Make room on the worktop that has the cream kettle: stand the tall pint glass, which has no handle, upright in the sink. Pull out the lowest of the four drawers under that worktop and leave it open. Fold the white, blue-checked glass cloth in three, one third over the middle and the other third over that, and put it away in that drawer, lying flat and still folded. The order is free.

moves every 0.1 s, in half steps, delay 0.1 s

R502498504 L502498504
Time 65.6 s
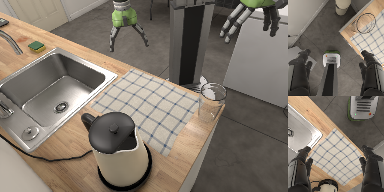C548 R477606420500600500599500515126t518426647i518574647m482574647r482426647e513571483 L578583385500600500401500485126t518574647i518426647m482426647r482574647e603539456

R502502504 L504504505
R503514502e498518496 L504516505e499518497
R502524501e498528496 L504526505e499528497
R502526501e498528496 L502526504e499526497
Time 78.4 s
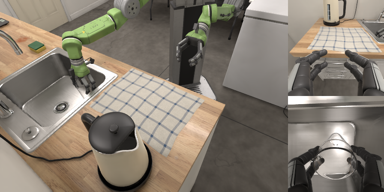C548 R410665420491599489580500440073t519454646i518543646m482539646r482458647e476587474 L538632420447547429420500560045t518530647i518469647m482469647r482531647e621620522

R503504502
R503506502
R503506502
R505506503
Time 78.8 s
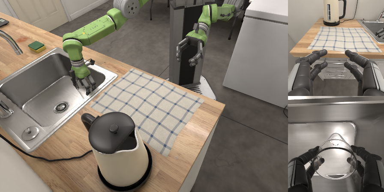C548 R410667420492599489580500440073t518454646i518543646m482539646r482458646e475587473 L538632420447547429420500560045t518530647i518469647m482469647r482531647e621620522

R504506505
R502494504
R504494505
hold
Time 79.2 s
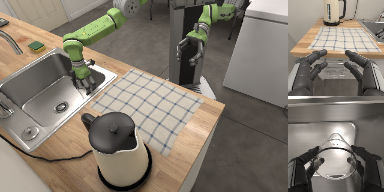C548 R410667420492599489580500440073t518454646i518543646m482539646r482458646e475587473 L538632420447547429420500560045t518530647i518469647m482469647r482531647e621620522

hold
hold
hold
R502498504t500515499i501476496m501478496r501524496
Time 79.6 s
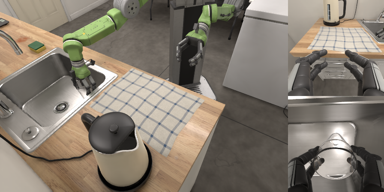C548 R410667420492599489580500440073t518454646i518543646m482539646r482458646e475587473 L538632420447547429420500560045t518530647i518469647m482469647r482531647e621620522

Rt500507500i501489499m501490499r501511499
Rt500499500i500500501m500500501r500500501
Ri500501500m500501500r500499500
Rt500498500i500501500m500501500r500498500
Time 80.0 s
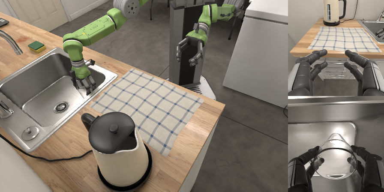C548 R410667420491599489580500440076t519453646i518545647m482541647r482457647e475587473 L538632420447547429420500560045t518530647i518469647m482469647r482531647e621620522

Rt500498500i500501500m500501500r500498500
Rt500496500i500503500m500503500r500496500
Rt500491500i500510500m500515500r500489500
Rt500494500i500509500m500515499r500491500
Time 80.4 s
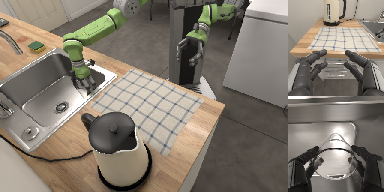C548 R410667420492599489580500440084t519448647i518548647m482545647r482452647e475587473 L538632420447547429420500560045t518530647i518469647m482469647r482531647e621620522

Rt500497500i500506500m500510500
Rt500501500
Rm500499500
Rm500499500
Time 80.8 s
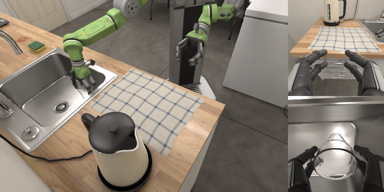C548 R410667420492599489580500440092t519446647i518554647m482555647r482446647e475587473 L538632420447547429420500560045t518530647i518469647m482469647r482531647e621620522

hold
hold
hold
hold
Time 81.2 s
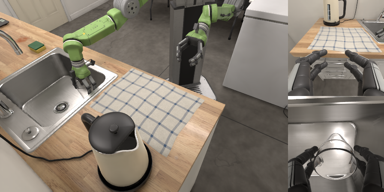C548 R410667420492599489580500440092t519446647i518554647m482554647r482446647e475587473 L538632420447547429420500560045t518530647i518469647m482469647r482531647e621620522

R504496500
hold
hold
hold
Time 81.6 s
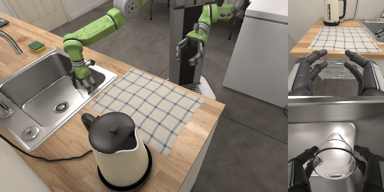C548 R410667420492599489580500440092t519446647i518554647m482554647r482446647e475587473 L538632420447547429420500560045t518530647i518469647m482469647r482531647e621620522

R505464503 L472500496t500504500i500496500m500496500r500504500
R504432505 L441504489499502502500t500508500i500493500m500493500r500507500
R502406504 L416506483496502502500i500493500m500493500r500507500
R504398500t500503500i500497500m500497500r500502500 L406508481496502502500
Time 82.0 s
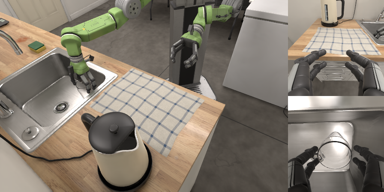C548 R411655420491599489580500440092t519446647i518554647m482554647r482446647e477588475 L528633418446545429420500560057t518537647i518464647m482464647r482536647e615619516

R517398487t500508500i500492500m500492500r500507500 L399506481
R536412473t500512500i500488500m500488500r500511500 L400506482498502503500
R561442456i500488500m500488500r500511500 L405510482498502503500
R578470440t500506500i500495500m500495500r500510500 L415516484496502502500
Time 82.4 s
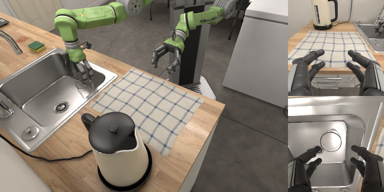C548 R417638414491599488580500440071t519457647i518544647m482544647r482455647e481585472 L506635413445543429421500561060t518538647i518462647m482462647r482538647e601614507

R588488433t500504500i500495500m500495500r500505500 L441526489
R586492431t500504500i500496500m500496500r500504500 L467536496499502502500
R583494429497500501500t499500500i500490499m500490499r500509499 L487542501
R579496427493500503500t500501500i500498500m500498500r500502500 L500540504
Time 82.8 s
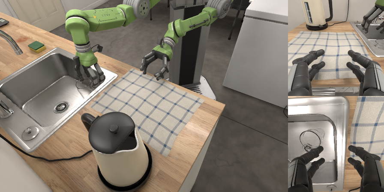C548 R434637400491599488580501440061t518461647i518538647m482538646r482462647e490586466 L497642411444542428421500561060t518538647i518462647m482462647r482538646e594612503

R576498425492500505500t500506499i500493499m500493499r500507499 L502524504
R574498424492502505500t500502500i500503500m500503500r500497500
R574498421491502506500
R571498422491500506500
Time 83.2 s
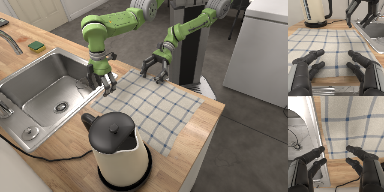C548 R450637383487598484579501439057t518463646i518536646m482536646r482464646e498587459 L497645411444542428421500562060t518538647i518462647m482462647r482538646e593612503

R569502425491500506500
R564506432490500505500
R547520452
R528534475
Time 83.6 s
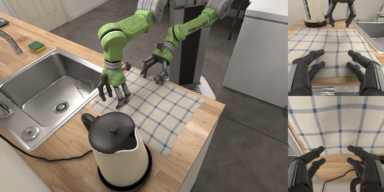C548 R462639368483596479579500439060t518462647i518538646m482538646r482462646e504586453 L498645411444542429421500562060t518538647i518462647m482462647r482538646e593612503

R513542491
R503538499
R500524504
hold
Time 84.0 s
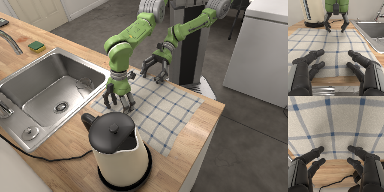C548 R463647367484596479579500439060t518462647i518538646m482538646r482462646e504587452 L497645411444542429421500562060t518538647i518462647m482462647r482538647e593612503

hold
R502496504499502502500
hold
hold
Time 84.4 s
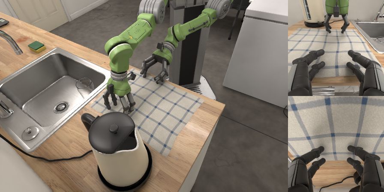C548 R463647367483596478579500438060t518462647i518538646m482538646r482462646e505587452 L497645411444542429421500562060t518538647i518462647m482462647r482538646e594612503

hold
hold
hold
hold
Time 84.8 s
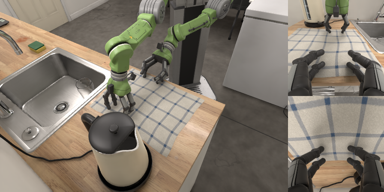C548 R463647367483596478579500438060t518462647i518538646m482538646r482462646e505587452 L497645411444542429421500562060t518538647i518462647m482462647r482538646e593612503

hold
R501498503
R501502503 L503502502
hold
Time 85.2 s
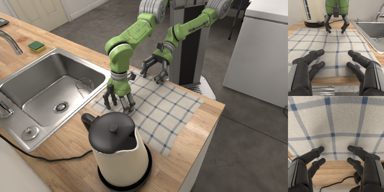C548 R463647367483596478579500438060t518462647i518538646m482538646r482462646e505587452 L497645411444542429421500562060t518538647i518462647m482462647r482538647e594612503

R502502504 L501502503
R502504504i500500501 L501502503
hold
hold
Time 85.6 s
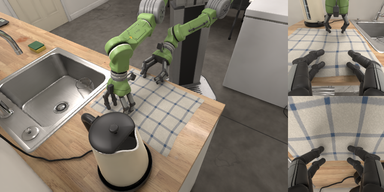C548 R463647367483596478579500438060t518462647i518538646m482538646r482462646e505587452 L497646411444542428421500562060t518538647i518462647m482462646r482538646e593612503

Ri500501501 L502502501
Rt500505500i500496500m500495500r500505500 Lt500495500i500505500m500505500r500495500
R502506504t500511498i500485498m500485498r500515498 Lt500493499i500510499m500510499r500490499
Rt500521495i500469492m500470492r500530492 Lt500483497i500524495m500525495r500475495
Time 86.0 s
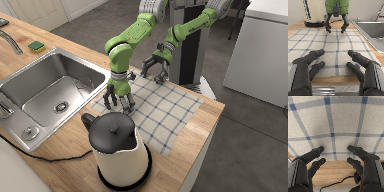C548 R463647367483596478579499438054t518466646i518536646m482534646r482467646e505587452 L497646411444542428421500562053t518534646i518466646m482465646r482535646e593612503

Rt500529491i500458485m500461486r500539485 Lt500474492i500537487m500538487r500462487
Rt500526491i500464485m500466486r500534485 Lt500478494i500530490m500531490r500470490
Rt500517495i500480493m500480493r500519493 Lt500481494i500523491m500523491r500477491
R501498503t500506501i500496502m500494501r500506501 Lt500513506i500479509m500479508r500521508
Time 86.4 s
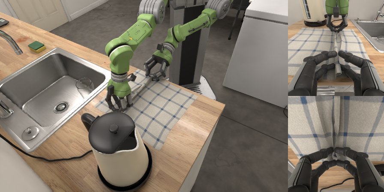C548 R463649367483596478579500438000t518489641i518504637m482505638r482495638e505587452 L497646411444542429421500562000t518510640i518498637m482492640r482508639e593612503

R502500504t500500503i500503505m500502504r500498504 L502498504m500475509r500525509
Rt500497503i500508506m500507505r500493505 Lt500515505m500471508r500529508
R502508504t500500502i500505505m500504504r500497504 Lm500479504r500521504
Rr500498503 Lm500487501r500513501
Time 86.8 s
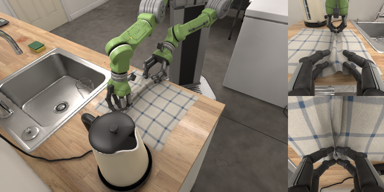C548 R463648367483596478579500438004t518489643i518509643m482510644r482490644e505587452 L497645411444542428421500562034t518525646i518476646m482467648r482533648e593612503

Lm500493500r500506500
Rt501498501i500502501r500500501 Lt500495500i500505500m500509499r500491499
Rt501496502i500505502m500503501r500497501 Li500505500m500513498r500487498
Rt500494502i500508502m500505501r500494501 Lm500514498r500486498
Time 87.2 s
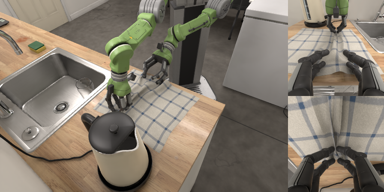C548 R463648367483596478579500438003t518490644i518508644m482511645r482490646e504587452 L497645411444542428421500562029t518522646i518478647m482468648r482532648e593612503

R502510504t500493502m500506501r500493501 Lt500495500i500505500m500514499r500485499
Rt500492503i500509503r500495501 Lt500497500i500504499m500505499r500494499
Rt500491503i500510503 L502504501t500488496i500517494m500516495r500484495
Rt500490503i500511503 Lt500479491i500530486m500528487r500472487
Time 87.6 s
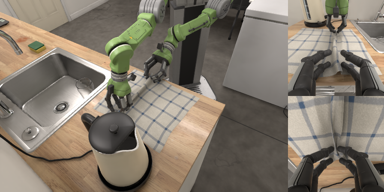C548 R463648367483596478579500438008t518488644i518511644m482516646r482483647e505587452 L497646411444542428421500562017t518517646i518484645m482480646r482520646e593612503

Rt500490504i500511504 L502504501t500477489i500532483m500532484r500468484
Rt500490504i500511504 Lt500486494i500520491m500520491r500480491
Rt501491504 Lt500510504i500486506m500489506r500511506
R502512504t500501502i500499502m500496501r500505500 Lt500504504i500494506
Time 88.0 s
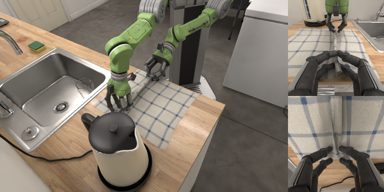C548 R463647367483596478579500438016t518484646i518516646m482517646r482483647e504587452 L498646411444542429421500562000t518508643i518496642m482492642r482508642e593612503

R502512504t500504501i500497501 L500502500t500502504i500495505m500490505r500510505
R501512506t500505500i500495500m500496500r500505500 Lt500498501m500494502r500506502
Rt500507499i500494499m500494499r500506499 Lt500495501i500504501
R501512506t500507500i500493500m500494500r500505500 Lt500494500i500505500
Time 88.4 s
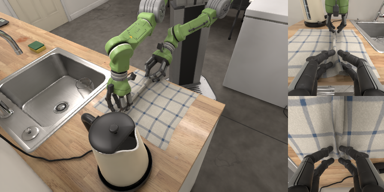C548 R463647367483596478579500438011t518487647i518514647m482512647r482488647e504587452 L497646411444542428421500562003t518510647i518491647m482485646r482516646e593612503

R502510504t500506500m500495500r500505500 Li500505500
Rt500505500i500495500m500495500r500505500 L502504501t500494500i500506500
Rt501506500i500494500m500494500r500505500 Lt500493499i500507499
R502510504t501506500i500494500r500505500 Lt500492496i500511495m500508498r500492498
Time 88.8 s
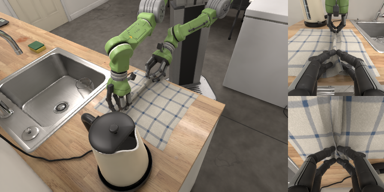C548 R463647367483596478579500438001t518492647i518509647m482507647r482493647e504587452 L497646411444542428421500562000t518506648i518493649m482484646r482516646e593612503

Rt500507499i500494499m500494499r500506499 Lt500482490i500525485m500522491r500478491
R502510504t500508496i500490496m500490496r500509496 Lt500474483i500537474m500534482r500466482
Rt500519490i500475487m500475487r500524487 Lt500472482i500539471m500531481r500469481
Rt500528483i500463476m500464475r500536476 Lm500529482r500471482
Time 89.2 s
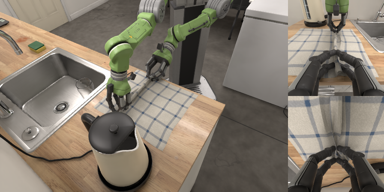C548 R463647367483596478579500438000t518493648i518509648m482506648r482494647e504587452 L497646411444542428421500562000t518504647i518495647m482492643r482508643e593612503

Rt500531481i500459472m500461471r500539472
Ri500460472
hold
hold
